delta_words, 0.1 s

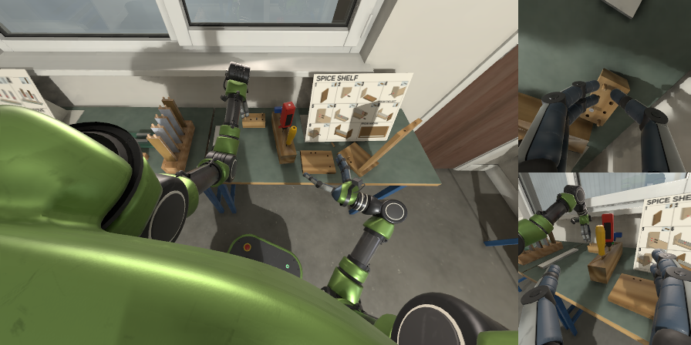R 235 546 312, -47 5 88, 88 -1 47, 126, tips 0 -75 145, 12 74 147, -12 74 147. L -80 620 666, 9 99 -6, -37 9 93, 15, tips 0 17 146, 12 -16 146, -12 -15 147. Base. Camera 709, 0 88 47, 100 0 0

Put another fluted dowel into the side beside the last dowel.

R right 0t500500500i500501500m500499500 L down 7 tipaway 0t500501500i500500500m500500500 B500500500
